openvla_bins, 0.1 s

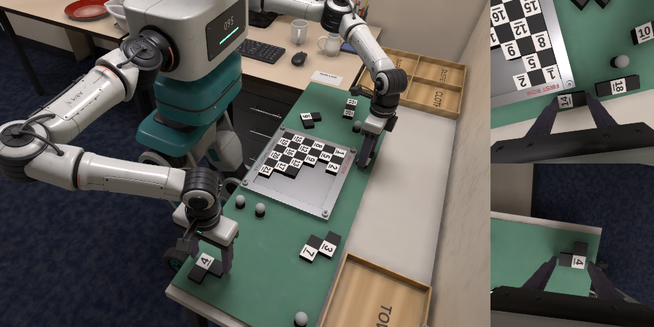R -80 222 815, 0 69 72, -89 -33 32, 77. L 369 -26 1069, 1 69 72, 56 -60 57, 66. Base. Camera 788, -1 -69 -72

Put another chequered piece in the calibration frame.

128 128 128 128 128 128 154 128 125 125 128 128 128 122 128 128 128
